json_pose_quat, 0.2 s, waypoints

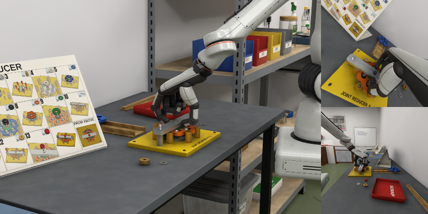R 494 129 50, 0 1 -100, 96 -27 0, 23, tips 24 35 155, 24 98 156, 9 61 105, -14 57 94, -30 56 84. Base. Camera 159 1693 501, 23 -94 -24, -97 -24 0
{"arm": {"position": [0.494, 0.129, 0.050], "rotation": [0.003, -0.797, -0.604, 0.000], "gripper": 0.023, "thumb": [0.024, 0.035, 0.155], "index": [0.024, 0.098, 0.156], "middle": [0.009, 0.061, 0.105], "ring": [-0.014, 0.057, 0.094], "little": [-0.030, 0.056, 0.084]}, "base": [0.000, 0.000, 0.000]}

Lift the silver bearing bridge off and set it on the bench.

{"arm": {"position": [0.494, 0.130, 0.050], "rotation": [0.003, -0.799, -0.601, -0.001], "gripper": 0.017, "thumb": [0.024, 0.036, 0.154], "index": [0.025, 0.089, 0.156], "ring": [-0.014, 0.057, 0.093]}}
